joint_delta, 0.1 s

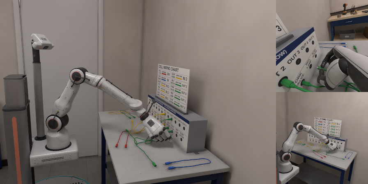R joints 27 20 102 -68 22 133, 717 -372 44, 70 2 -71, -7 -99 -9, 0, tips 24 52 155, 26 77 156, 9 65 88, -14 61 79, -32 59 72. Torso joints 284. Base. Camera 78 -1394 573, 37 91 -20, 93 -37 4

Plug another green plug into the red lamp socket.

R495507476567541402500t501509496i502490494m500500499r500500500l501500500 B500500500
